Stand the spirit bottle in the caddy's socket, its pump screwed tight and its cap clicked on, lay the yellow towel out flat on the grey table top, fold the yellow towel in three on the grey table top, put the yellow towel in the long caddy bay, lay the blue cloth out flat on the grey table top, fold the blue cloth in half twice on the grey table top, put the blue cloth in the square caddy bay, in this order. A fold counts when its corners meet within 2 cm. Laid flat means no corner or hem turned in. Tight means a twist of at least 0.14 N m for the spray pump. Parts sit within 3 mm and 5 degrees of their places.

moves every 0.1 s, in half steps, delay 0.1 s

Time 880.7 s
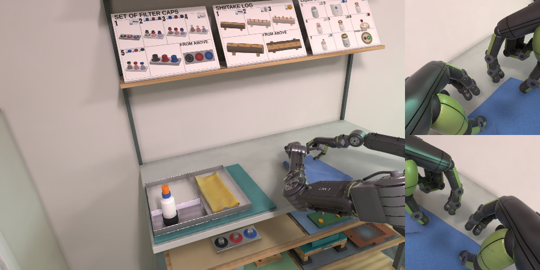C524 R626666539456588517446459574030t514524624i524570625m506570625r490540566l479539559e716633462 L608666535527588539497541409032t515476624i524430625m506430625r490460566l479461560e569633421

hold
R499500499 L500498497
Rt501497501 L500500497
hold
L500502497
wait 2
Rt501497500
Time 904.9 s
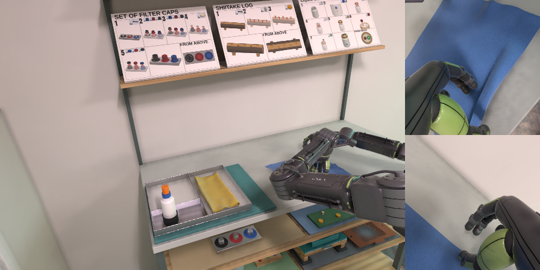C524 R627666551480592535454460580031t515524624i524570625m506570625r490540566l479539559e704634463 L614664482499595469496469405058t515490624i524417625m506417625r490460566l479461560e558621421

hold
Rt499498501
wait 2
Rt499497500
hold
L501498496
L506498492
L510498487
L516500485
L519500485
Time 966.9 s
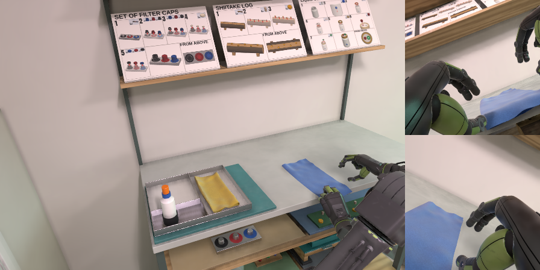C524 R639655478456574551477436573043t515518624i524576625m506577625r490541566l479538560e737657427 L609663450511546588516587453032t515476624i524430625m506430625r490460566l479461559e548652349

R515518435528492517500t500503500i500495500m500495500e545502414 L497506503
R515524444527492519500i500496500m500495500 L497508503
R511534459524492516500t499500500i500499500m501500500 L500512506
R506544475520492512500t500505499i500497499m500498499r500500499l500500499 L501516507500502500500
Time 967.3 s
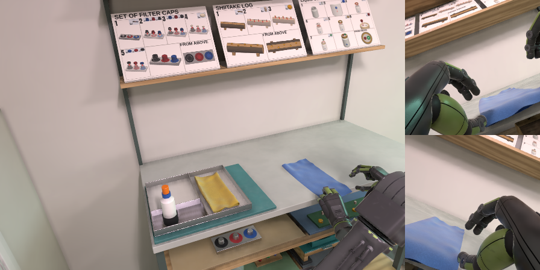C524 R642659466444556561482420557034t515521624i524571625m506571625r490540567l479539560e748657409 L608665450512546588516587453032t515476624i524430625m506430625r490460566l479461559e548652349

R500546486514494509500t500502500i500499500m500499500 L500518508
R497542494510496507500t500505499i500497499m500497499 L498518510
R499528499506496506500t501510498i499495499m500494499r500500497l501500498 L500512506
R500512500t500499500i500501500m500500501r500500501l501500500 L500506503
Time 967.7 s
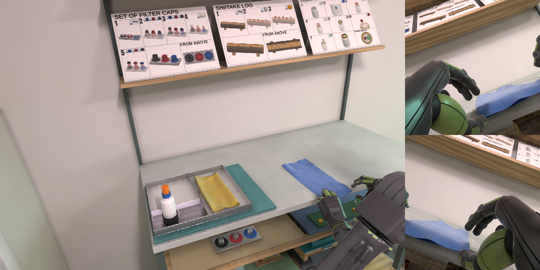C524 R642668463439547564484414548028t515525624i524568625m506569624r490540566l479539559e749657403 L608669452513546588515587453032t515476624i524430625m506430625r490460566l479461559e549653350

R500502500500500500500m500502501r500500501l500500501
hold
L500498500
hold
hold
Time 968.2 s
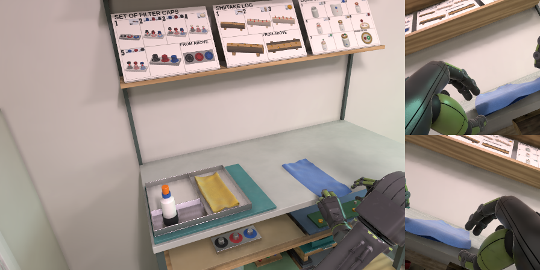C524 R642669463438546563485414548031t515524624i524570625m506570625r490540566l479539560e749657403 L608669452513545588515587453032t515476624i524430625m506430625r490460566l479461559e549653350

R499500504 L499500501
hold
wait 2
R499500501 L500500503t500501500i500499500m500499500
R497502503 L501502504
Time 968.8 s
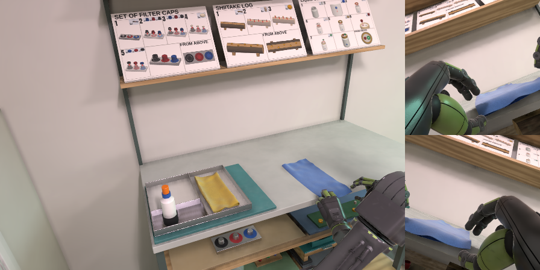C524 R641669463438546563485414548031t515524624i524570625m506570625r490540566l479539560e748658403 L608670452513545588515587453032t515476624i524430625m506430625r490460566l479461559e549653350

R496504504t500499500i500502500m500502500 L501502507t500502500i500497500m500498500
R496504507 L501504510i500498500m500498500
R494502508t500497500i500502500m500502500 L501504513500498500500t500504500i500497500m500496500
R493502510 L503504511m500497500
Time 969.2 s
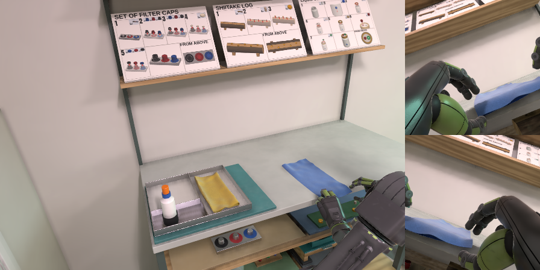C524 R641670464438546563485414548033t515523624i524571625m506571625r490540566l479539560e748658404 L608670454513545588515587453035t515478624i524428625m506428625r490460566l479461559e549654351

R493502510m500501500 L501502510i500498500
R493504510i500501500m500501500 L501502510499500501500i500498500m500499500
R494502508 L501502510
R494500508501500499500 L501502510
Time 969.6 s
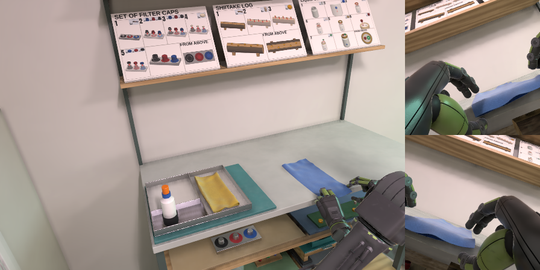C524 R639670466438546563485414548037t515521624i524572625m506573625r490540566l479539560e746659405 L609671456512546588515587453041t515481624i524425625m507425625r490460566l479461559e551655353

R493502510t500499500i500501500m500501500 L501502510t500501500m500499500
R491502508 L500500511
R493502507 L500500511e498500513
R493502507 L501500510
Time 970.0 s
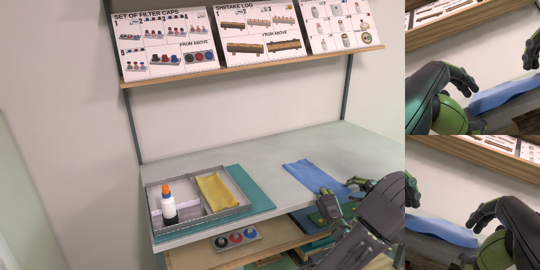C524 R637671468438546564484413547038t515520624i524574625m506574625r490540566l479539560e744660406 L609672458512546588515587453043t515482624i524424625m507424625r490460566l479461559e552656354

R491500508 L503500511
R493498510 L503498511
R494498508 L500496511
R494498508 L500496511
